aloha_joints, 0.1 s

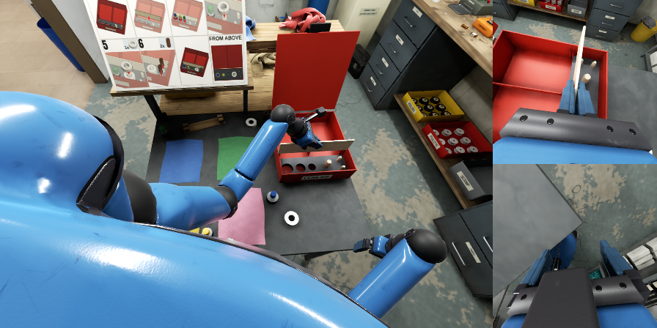R joints 21 -10 126 0 -115 -21, 337 -315 36, 0 0 -100, 0 -100 0, 94. L joints -12 20 96 32 -83 138, 611 -17 138, 35 -61 -71, -86 -50 0, 8. Torso joints 656. Base. Head 26 60. Camera 91 28 765, 45 22 -87, 44 -90 0
[-0.212, 0.352, 1.667, 0.552, -1.452, 2.408, 0.09, 0.371, -0.181, 2.194, 0.000, -2.009, -0.370, 1.00, 0.656, 0.000, 0.000, 0.000, 0.451, 1.049]

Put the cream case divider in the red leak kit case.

[-0.224, 0.370, 1.640, 0.546, -1.435, 2.413, 0.00, 0.370, -0.182, 2.195, 0.000, -2.009, -0.370, 1.00, 0.656, 0.000, 0.000, 0.000, 0.449, 1.050]
